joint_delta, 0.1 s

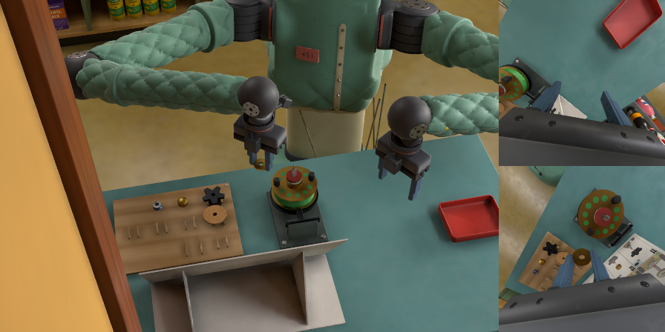R joints 105 40 -80 113 -72 103 -83, 651 -101 190, 0 0 -100, 35 94 0, 31. L joints 107 49 -83 110 107 -104 25, 689 213 203, 0 0 -100, 62 79 0, 75. Torso joints 456. Camera 1808 104 1514, -65 -13 -75, -16 99 -4

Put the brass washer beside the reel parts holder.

R502534489495494501412495
